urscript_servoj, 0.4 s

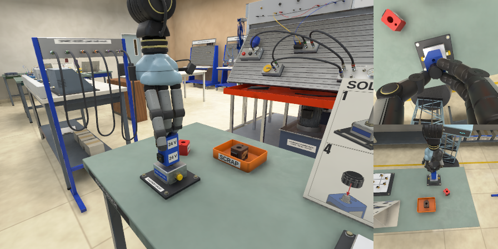R joints 19 30 24 107 -16 47 101, 687 -2 963, 0 0 -100, 5 -100 0, 17, tips 0 -22 175, 30 11 177, 0 18 177, -30 98 175. Torso joints 472. Camera 574 -483 1135, 34 88 -33, 93 -37 -4
servoj([0.3332, 0.5179, 0.4228, 1.8681, -0.2824, 0.8169, 1.7560])
rq_move(227)
set_thumb([0.000, -0.022, 0.175])
set_index([0.030, 0.011, 0.177])
set_middle([0.000, 0.018, 0.177])
set_ring([-0.030, 0.098, 0.175])
set_torso([0.472])

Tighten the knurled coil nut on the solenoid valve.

servoj([0.2034, 0.4971, 0.2637, 1.8623, -0.1716, 0.8070, 2.2736])
rq_move(252)
set_thumb([0.000, 0.007, 0.161])
set_index([0.030, -0.009, 0.167])
set_middle([0.000, -0.007, 0.166])
set_ring([-0.030, 0.096, 0.176])
